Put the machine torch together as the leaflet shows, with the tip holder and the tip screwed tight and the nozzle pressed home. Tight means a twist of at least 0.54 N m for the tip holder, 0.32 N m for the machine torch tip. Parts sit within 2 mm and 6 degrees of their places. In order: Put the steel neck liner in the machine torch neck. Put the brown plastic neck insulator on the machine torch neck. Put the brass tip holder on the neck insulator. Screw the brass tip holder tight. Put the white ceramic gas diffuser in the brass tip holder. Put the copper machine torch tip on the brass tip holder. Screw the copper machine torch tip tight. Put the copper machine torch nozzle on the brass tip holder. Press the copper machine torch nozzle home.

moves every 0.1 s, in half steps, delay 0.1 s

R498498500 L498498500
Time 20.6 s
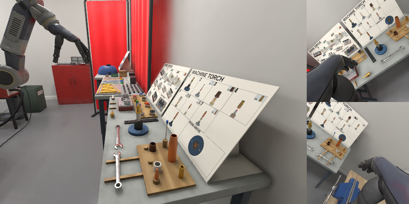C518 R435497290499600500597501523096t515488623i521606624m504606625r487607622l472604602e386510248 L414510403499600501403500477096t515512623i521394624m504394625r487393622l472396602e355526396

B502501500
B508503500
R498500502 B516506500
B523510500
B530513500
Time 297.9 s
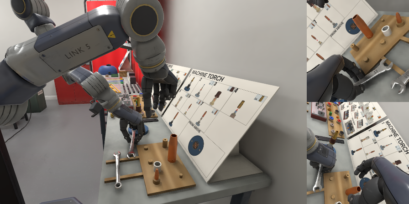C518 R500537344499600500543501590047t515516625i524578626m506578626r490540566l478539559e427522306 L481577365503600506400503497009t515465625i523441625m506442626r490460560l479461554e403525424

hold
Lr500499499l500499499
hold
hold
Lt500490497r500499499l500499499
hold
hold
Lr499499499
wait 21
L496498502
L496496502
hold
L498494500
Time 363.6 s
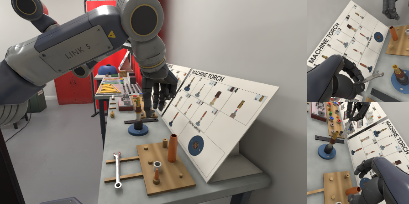C518 R500537344499600500543501590047t515516625i524578626m506578626r490540566l478539559e426522306 L494533412503600499411503546004t517463625i522445624m506442626r489457556l478458551e406520445

L491500505500498498500
L483500510
L478500515500498500500
L472502517500496500500
L466504516500496500500
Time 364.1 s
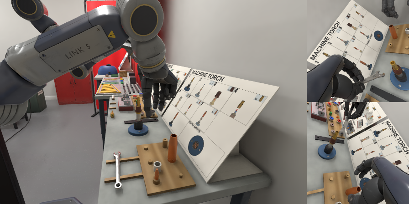C518 R500537344499600500543501590047t515516625i524578626m506578626r490540566l478539559e426522306 L490534415504600499410504544005t515463624i522445624m506442626r489457556l478458551e403522445

L457506513500496500500
L453508508500496502500
L448512500500496502500
L445514494500494500500
L444516487500494500500
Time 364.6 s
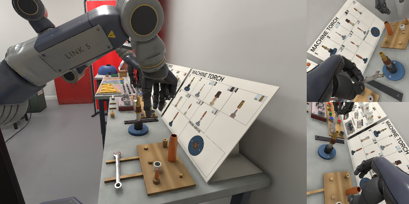C518 R500537344499600500543501590047t515516625i524578626m506578626r490540566l478539559e426522306 L478536416503600499408503540005t515463624i522445624m506442626r489457556l478458551e393527443

L443516481500494500500
L446518472500494500500
L451522463500494500500
L462526450500494502500
L473528441500494502500
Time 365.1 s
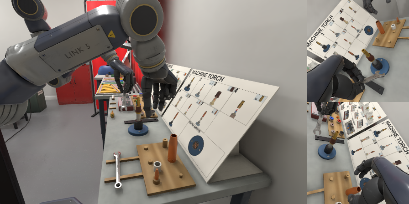C518 R500537344499600500543501590047t515516625i524578626m506578626r490540566l478539559e427522306 L465542409504600499406504534005t515464624i522445624m506442626r489457556l478458551e378533436

L481528440500494500500
L487526441500494500500
L491524443500494500500
L493522444500494500500
L498522446500494500500
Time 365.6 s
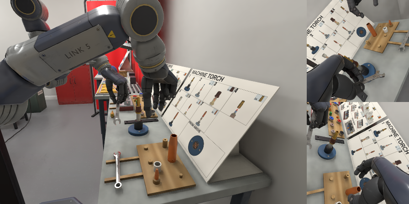C518 R500537344499600500543501590047t515516625i524578626m506578626r490540566l478539559e427522306 L461550392503600500404503529005t515464624i522445624m506442626r489457556l478458551e373534433

L502522449500494498500
L504520453498496498500
L507518457498496500500
L507514461500496500500
L506512465500496498500t496492497
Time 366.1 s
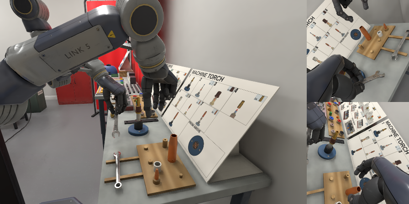C518 R500537344499600500543501590047t515516625i524578626m506578626r490540566l478539559e427522306 L463556379503600500403503524005t515464624i522445624m506442626r489457556l478458551e379533432

L505510471
L501508478500498500500
L500504486
L499502492
L500500496
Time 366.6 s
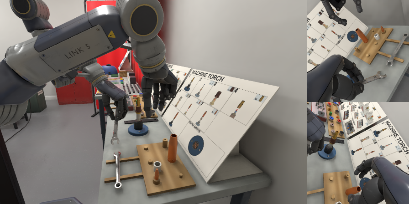C518 R500537344499600500543501590047t515516625i524578626m506578626r490540566l478539559e427522306 L465558372503600500402503522006t513464624i522445624m506442626r489457556l478458551e384532432

hold
hold
L496498502
L496500502500498500500
L497502504500494500500t499491497
L497506504500490498500
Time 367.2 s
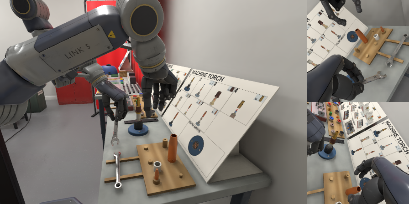C518 R500537344499600500543501590047t515516625i524578626m506578626r490540566l478539559e427522306 L465558372503600500402503521006t513464624i522445624m506442626r489457556l478458551e385532431

L497510504500484498500
L496512502500482500500
L496512502500482500500
L497510504498484500500
L495506507496490498500
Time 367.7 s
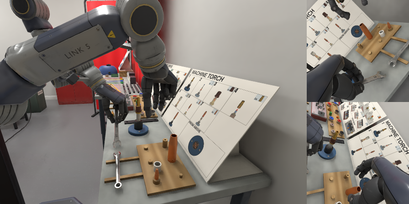C518 R500537344499600500543501590047t515516625i524578626m506578626r490540566l478539559e427522306 L464561372504600500400504509005t514464624i522445624m506442626r489457556l478458551e384532430

L493504509494496499500
L493506511490500497500
L495508513486500498500
L496510515483500496500
L496510517483500496500
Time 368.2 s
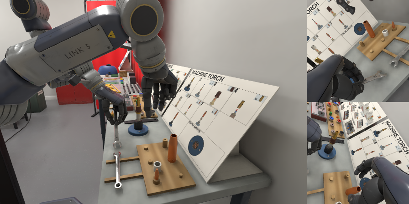C518 R500537344499600500543501590047t515516625i524578626m506578626r490540566l478539559e427522306 L464564374505600493400505503005t514464624i522445624m506442626r489457556l478458551e378533431

L494510515483500496500
L494510515481500494500
L494512515479500494500
L494514517479500494500
L494516517479500494500
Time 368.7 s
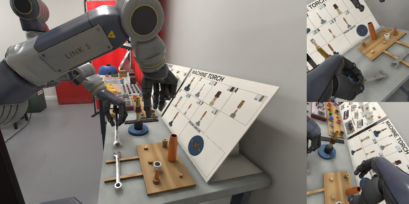C518 R500537344499600500543501590047t515516625i524578626m506578626r490540566l478539559e427522306 L463567377509597476400510501005t514464624i522445624m506442626r489457556l478458551e365534430

L494518515479500494500
L495516513477500495500t500492497
L495516513477500495500
L495518513479500496500
L495516511481500496500
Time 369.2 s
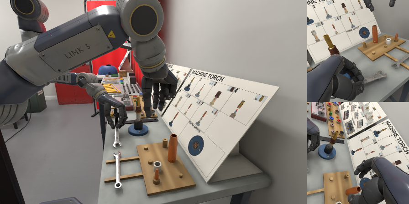C518 R500537344499600500543501590047t515516625i524578626m506578626r490540566l478539559e427522306 L462571380514589456401515499005t514464624i522445624m506442626r489457556l478458551e355533427

L495516509481500496500
L497516508483500496500
L497514506485500496500
L497512506485500496500
L497510504488500497500
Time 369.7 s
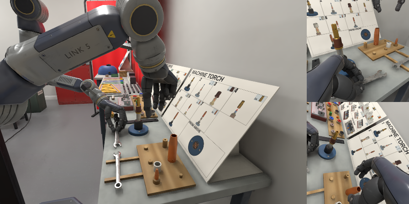C518 R500537344499600500543501590047t515516625i524578626m506578626r490540566l478539559e427522306 L462575382517580442402518496005t514464624i522445624m506442626r489457556l478458551e352533425

L497508504490500497500
hold
hold
hold
hold
L498500500
